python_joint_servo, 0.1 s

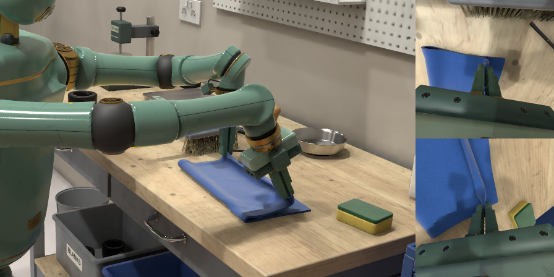R joints 106 0 -92 51 -114 76 -97, 690 50 947, 36 28 -89, 71 54 45, 5. L joints 91 51 -66 101 135 -134 45, 522 277 941, 0 0 -100, 79 61 0, 4. Torso joints 230. Camera 786 -1235 1459, -19 93 -31, 97 22 5
right.servo_j([1.858, 0.001, -1.601, 0.891, -1.991, 1.333, -1.689])
right.gripper.move(0.005)
left.servo_j([1.587, 0.886, -1.156, 1.768, 2.354, -2.332, 0.793])
left.gripper.move(0.004)
torso.move(0.230)

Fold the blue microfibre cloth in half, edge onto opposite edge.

right.servo_j([1.830, -0.008, -1.593, 0.875, -2.009, 1.273, -1.668])
right.gripper.move(0.000)
left.servo_j([1.555, 0.879, -1.139, 1.740, 2.311, -2.318, 0.750])
left.gripper.move(0.000)
